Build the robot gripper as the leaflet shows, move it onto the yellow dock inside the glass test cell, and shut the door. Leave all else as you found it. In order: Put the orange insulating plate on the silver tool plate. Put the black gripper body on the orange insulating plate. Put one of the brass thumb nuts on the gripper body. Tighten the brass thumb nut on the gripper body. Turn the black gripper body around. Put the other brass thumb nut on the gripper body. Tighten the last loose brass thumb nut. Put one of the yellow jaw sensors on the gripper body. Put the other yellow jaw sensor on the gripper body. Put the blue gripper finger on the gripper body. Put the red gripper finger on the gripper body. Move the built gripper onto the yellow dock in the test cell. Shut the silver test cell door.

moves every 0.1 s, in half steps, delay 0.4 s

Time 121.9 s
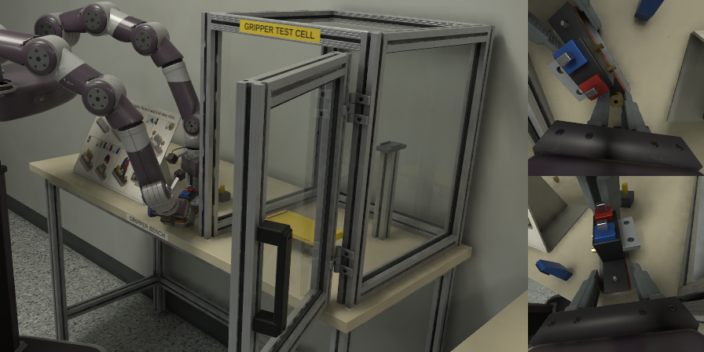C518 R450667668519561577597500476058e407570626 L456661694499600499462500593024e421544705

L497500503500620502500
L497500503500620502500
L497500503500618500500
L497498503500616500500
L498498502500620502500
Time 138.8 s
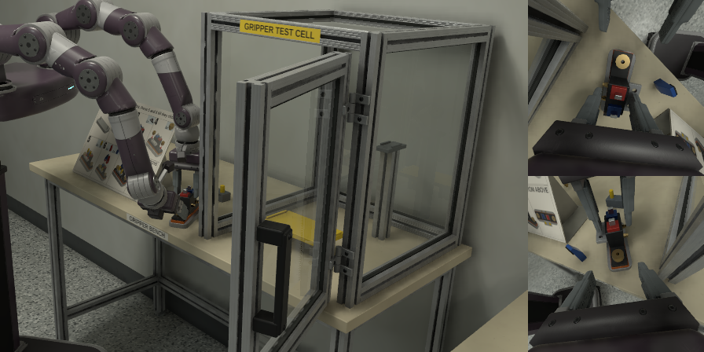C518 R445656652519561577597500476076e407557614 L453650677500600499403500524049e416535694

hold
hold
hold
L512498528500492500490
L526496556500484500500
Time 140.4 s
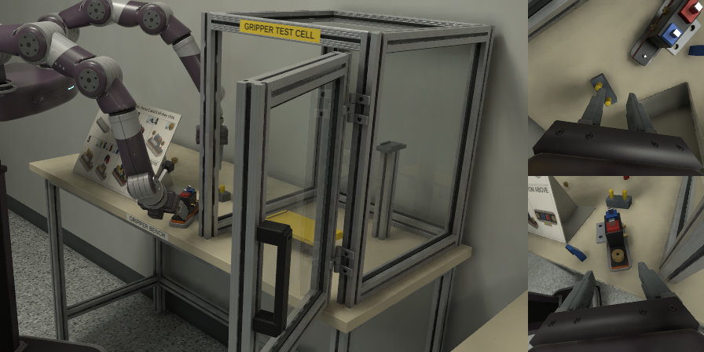C518 R445656652519561577597500476076e407557614 L468642719500600499403499476039e424532724

L479508623502454500500
L471506623502454500500
L462506619502454500500
L453508614502454500500
L444510612502452500500
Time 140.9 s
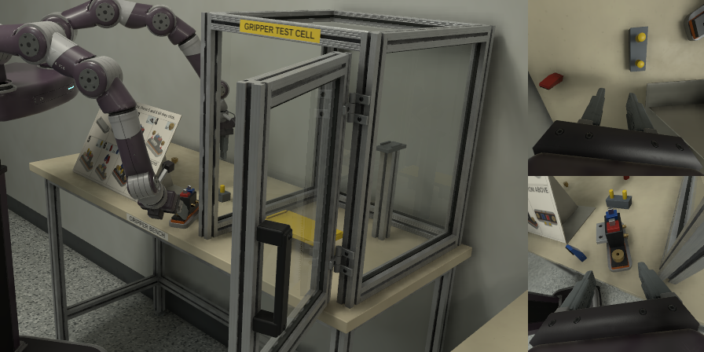C518 R445656652519561577597500476076e407557614 L468645751500600499420499441039e422535745

L437510608502452502500
L430510601502454502500
L420510595502454500500
L414510586502454500500
L409510573502456502500
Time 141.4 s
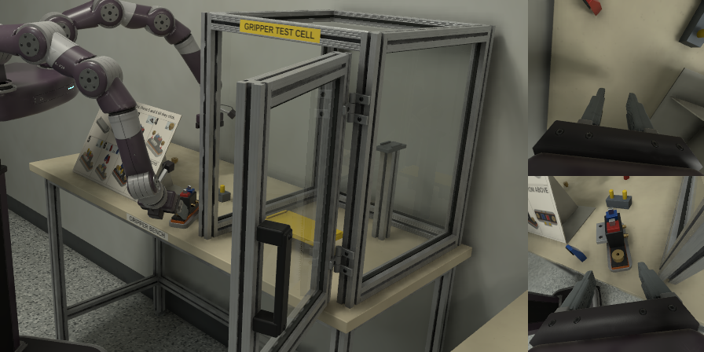C518 R445656652519561577597500476076e407557614 L457647782500600499451499413039e415537764

L409512561502460502500
L416510547502464502500
L431508531502472500500
L456504516502484500500
hold
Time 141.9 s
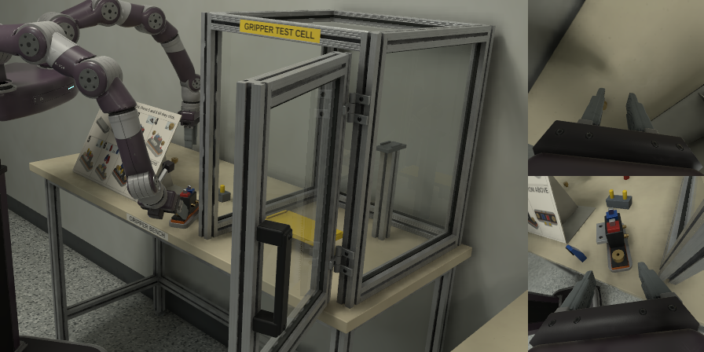C518 R445656652519561577597500476076e407557614 L436651805500600499489499401039e404536779

L498498498500500502500
L500498498
hold
hold
hold
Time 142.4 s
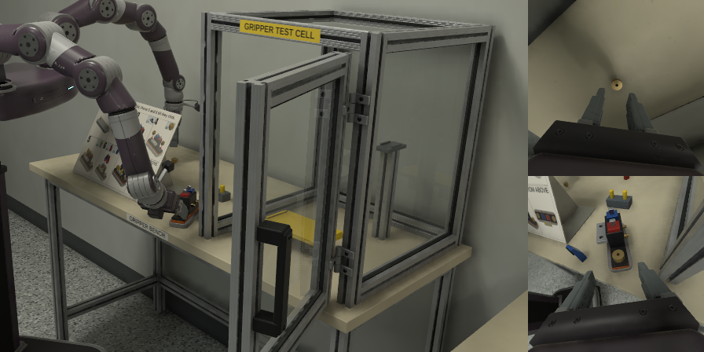C518 R445656652519561577597500476076e407557614 L424652811500600500506500400039e399536783

hold
L497496497
hold
hold
hold
L500514498500510500500
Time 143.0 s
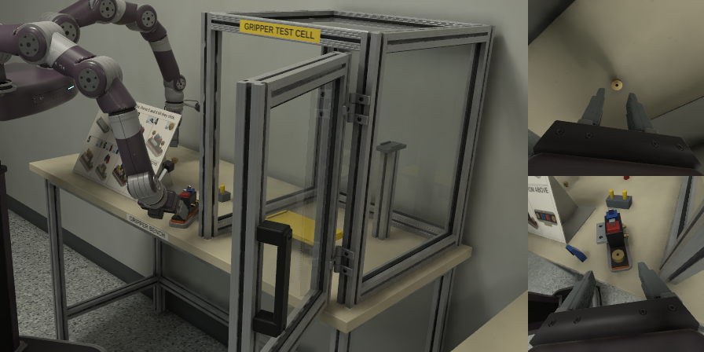C518 R445656652519561577597500476076e407557614 L424653811500600500506500400039e399536783

L500530498500522500500
L500544498500526500500
L500548498500522498500
L500546498500516498500
L500540498502510500500
L498528498502504500500
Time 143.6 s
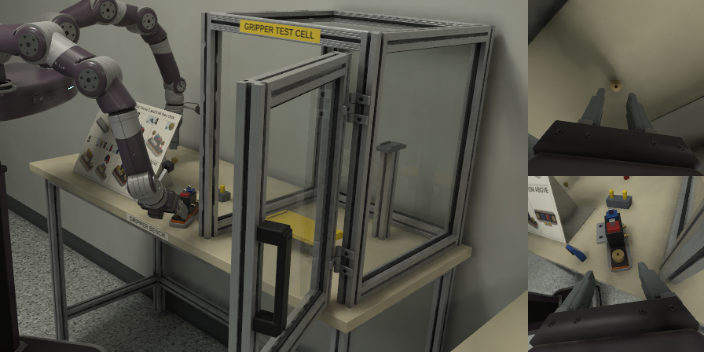C518 R445656652519561577597500476076e407557614 L424657810499600500496500400039e400541783

L498520498
hold
hold
L498498498
L498498498500500500460
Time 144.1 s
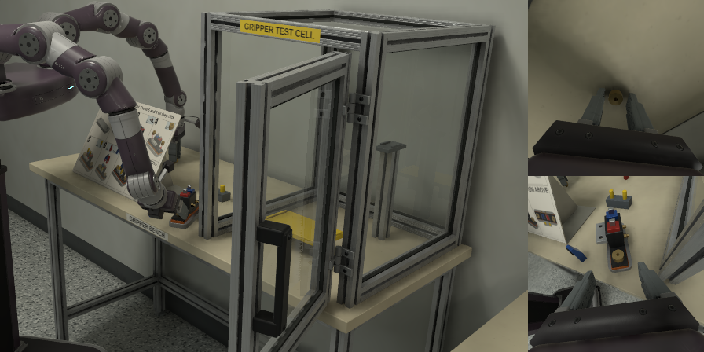C518 R445656652519561577597500476076e407557614 L425668810500600500485500401039e400551783

L498498498
hold
hold
hold
hold
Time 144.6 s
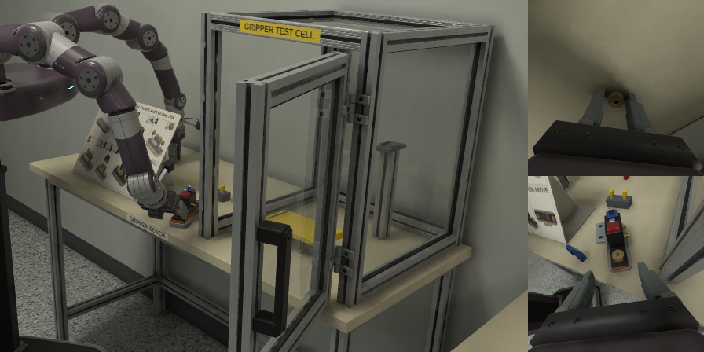C518 R445656652519561577597500476076e407557614 L425669810500600500485500401023e400552783

R504482509 L502482498
R511468522 L508466498500502500500
R514478528 L528454498500506500500
R514494528 L548448494500510500500
R510502518 L573446486500516500500
R503500505 L593450476500520500500
L599458456500524500500
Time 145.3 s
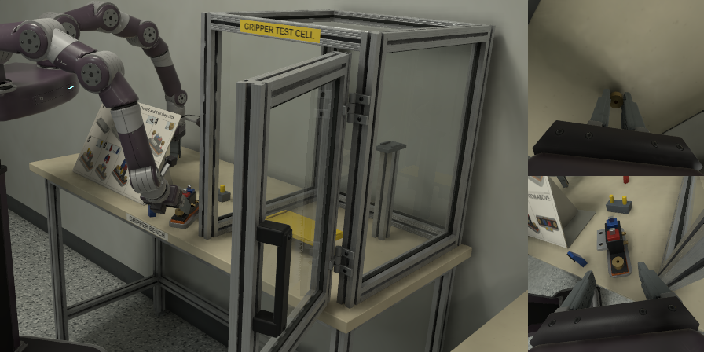C518 R447652656519562576597500476076e408554617 L427663810500600500484500401023e401547782

L598464440500528498500
L590468425500530498500
L581472413500532498500
L572476399500532498500
L560480391498532498500
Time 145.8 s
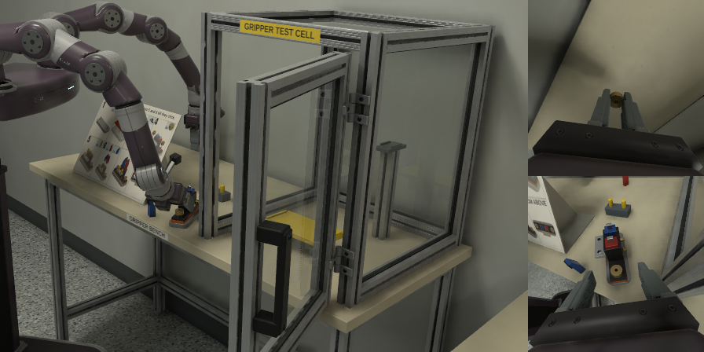C518 R448653658519561577597500476076e408555619 L450652802499600501465500406023e411545773

L549484385498532500500
L538486381498530500500
L525488378500530500500
L513490372500530498500
L503494372498530498500
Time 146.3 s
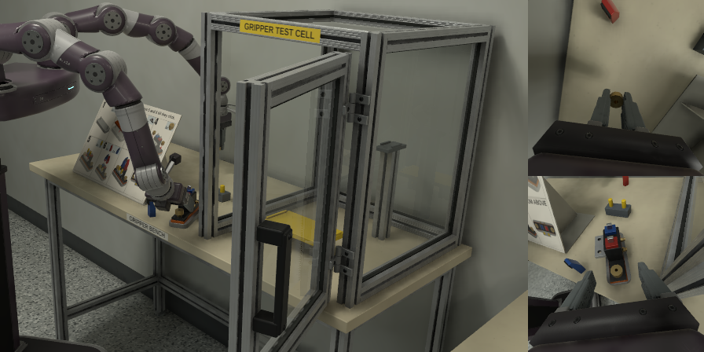C518 R448653658519561577597500476076e408554619 L469647776500600500440500420023e420543756

L495496372498528500500
L485500374498526500500
L475502374498526500500
L468506378498524500500
L460510380498522500500
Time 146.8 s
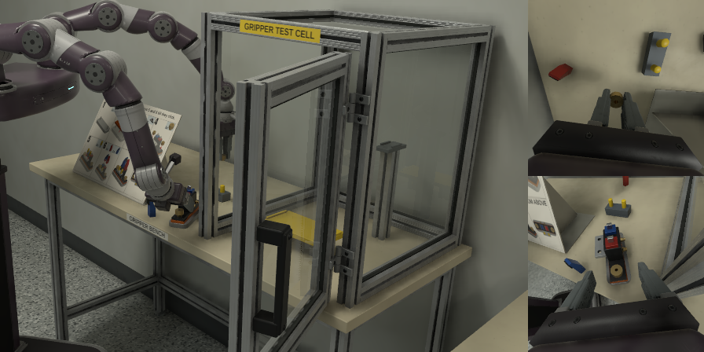C518 R448653658519561577597500476076e408554619 L473645744500600501421501439023e424538737

L455516385498520500500
L450520392500518500500
L455526414500514500500
L463530434498512500500
L475530460
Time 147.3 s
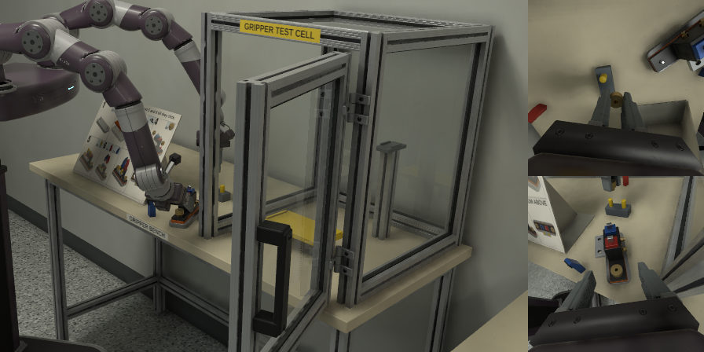C518 R448653658519561577597500476076e408554619 L465648712500600500410500457022e423535717

L483526479
L492514491
hold
hold
hold
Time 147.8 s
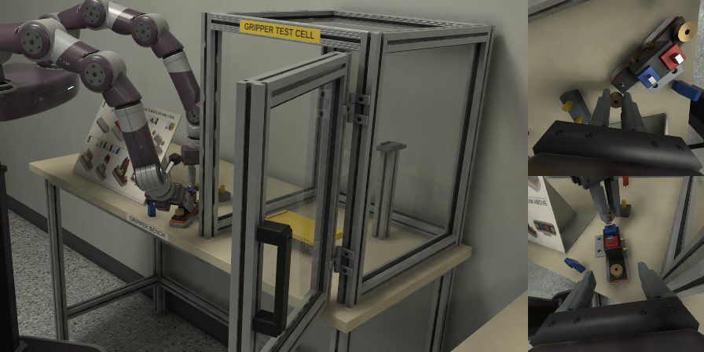C518 R448653658519561577597500476076e408554619 L458655696500600500406500465022e421539706

hold
L498498502
L499498504
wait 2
L498498500
hold
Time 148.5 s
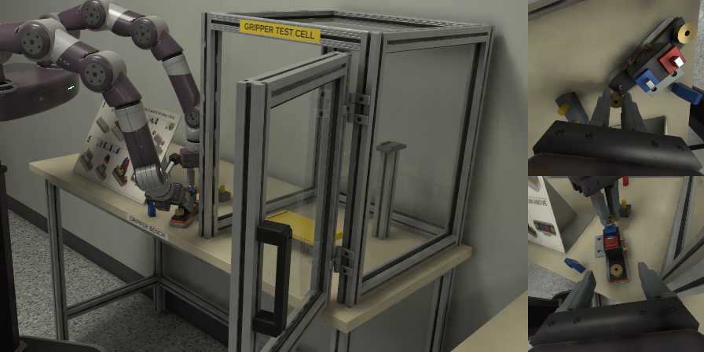C518 R448653658519561577597500476076e408554619 L457656696500600500406500465022e421540706

R498500502 L498498498500502500500
R500510510 L496502491500502498500
R502522518 L494504483
R503532524498502500500 L494508483502502498500
R504538526 L496508489
R503540524
R503538522
R501530516
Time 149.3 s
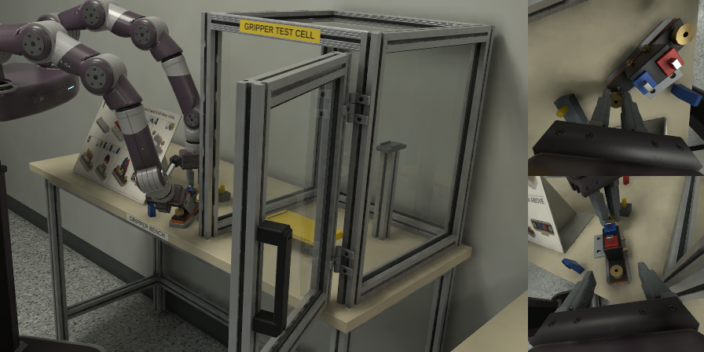C518 R449656661518561577597500476076e408559622 L457657694500600500406500466022e420541704

R500520510
R501508504
L498498498
R500498500
R498498500500500498464
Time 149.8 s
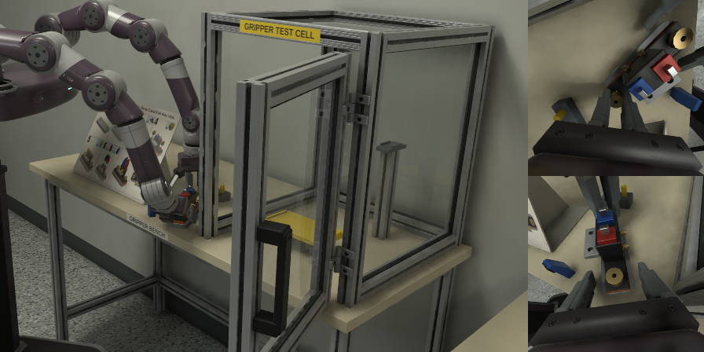C518 R450666666519562576597500476076e407569625 L457658693501600501406501466022e420542704

hold
hold
hold
hold
hold
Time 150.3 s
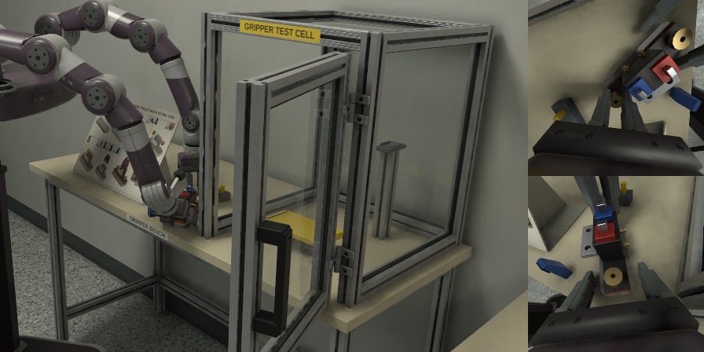C518 R450667666519562576597500476076e406569626 L457658693501600501406501466022e420542704

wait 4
L498500500
L498502502
L497504503
L496504501500498500500
L496504501
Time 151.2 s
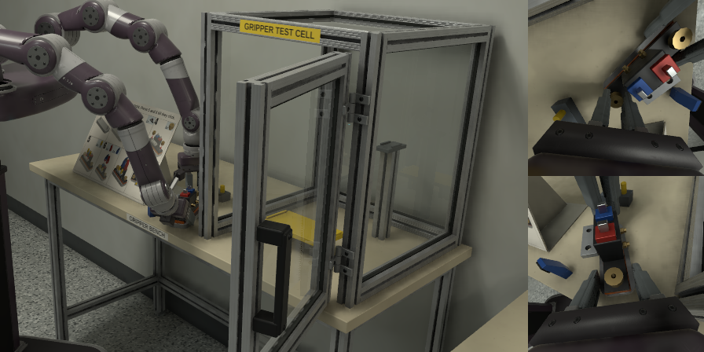C518 R450667666519562576597500476058e406569626 L457658693501600501406501466022e420542704

L498504500
hold
hold
L498498502500500500500
hold
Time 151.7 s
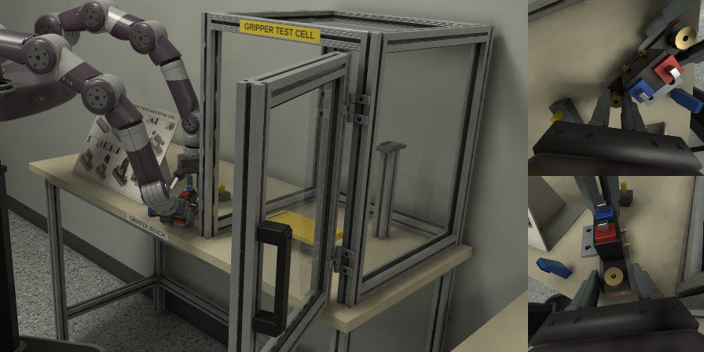C518 R450667666519562576597500476058e406569626 L457659693501600501406501465022e420543704

hold
L498498500500548500500
L498498500500594500500
L498498502500616500500
L497498503498618502500
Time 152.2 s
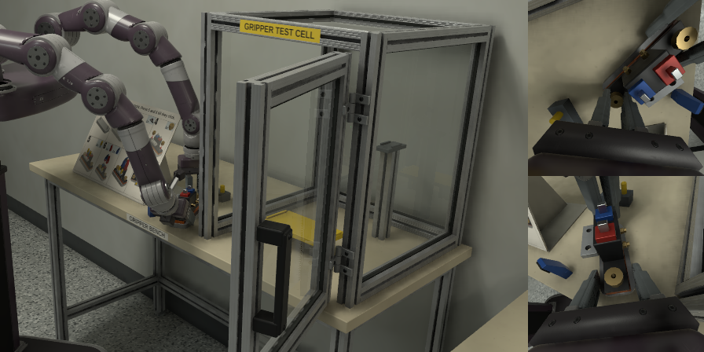C518 R450667666519562576597500476058e406569626 L457660693500600500406500465022e420544704

L497498503500616502500
L497498503500616502500
L498498502500618502500
L498498502500618500500
L498498502500618500500
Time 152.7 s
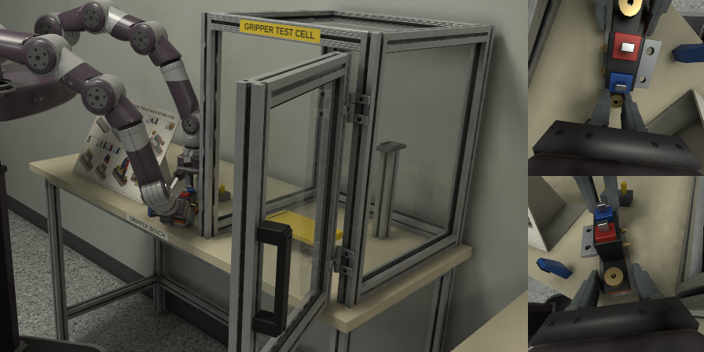C518 R450667666519562576597500476058e406569626 L457660693501600500413501549022e420543704

L498498502500618502500
L498498502500616502500
L498498502500618500500
L498498502500618500500
L498498502500620500500
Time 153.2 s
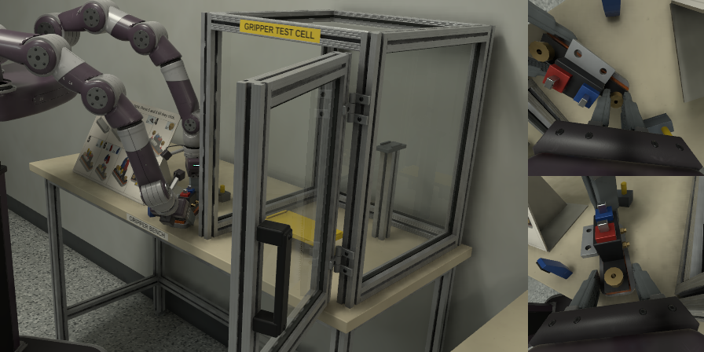C518 R450667666519562576597500476058e406570626 L457660693501600499500501600022e420544704

L498498502500618500500
L498498502500618502500
L498498502500618502500
L498498500500618500500
L498498500500618500500
